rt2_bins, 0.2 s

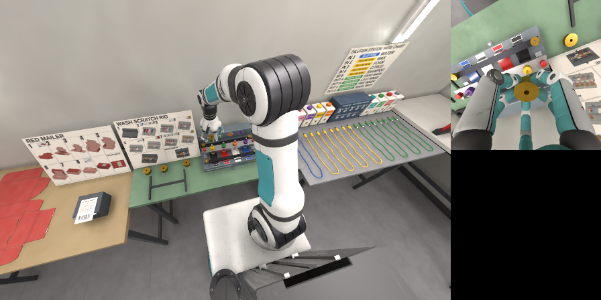R 552 107 206, 0 1 -100, 98 22 0, 37, tips 0 -26 146, 26 -8 146, 16 22 146, -15 21 146, -24 -8 146. Base. Head -14 54. Camera 13 170 837, 56 -15 -81, -25 -97 0

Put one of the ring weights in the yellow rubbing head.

0 130 129 123 126 129 128 220 128 128 128 128 128 128 128 128 128 128 128 128 128 128 128 128 128 128 128 128
